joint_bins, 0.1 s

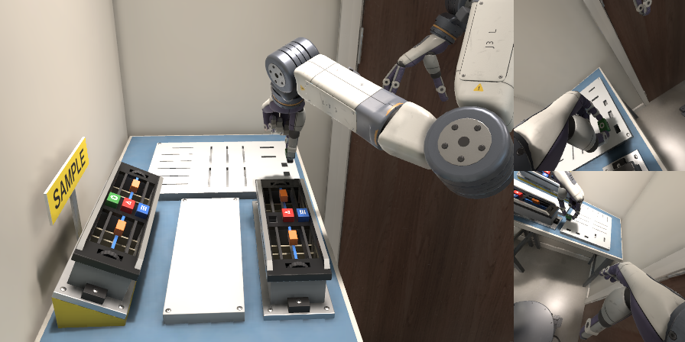R joints 15 12 -49 126 22 -94 21, 333 44 138, -21 3 -98, 71 69 -13, 96, tips 15 -12 123, 21 106 124, 4 106 125, -13 107 122, -28 104 102. L joints -26 31 25 119 59 -71 -37, 359 377 81, 0 0 -100, -86 51 0, 11, tips 15 -28 124, 15 -64 125, 7 -45 63, -10 -42 56, -22 -42 51. Torso joints 830. Base. Camera -352 943 470, 74 -51 -44, -56 -83 1

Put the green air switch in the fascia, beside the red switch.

128 128 128 128 128 128 128 255 128 128 128 128 128 128 128 128 128 128 128 128 128 128 128 124 128 134 129 132 126 125 0 128 128 128 128 128 128 128 128 128 128 128 128 128 128 128 128 128 128 128
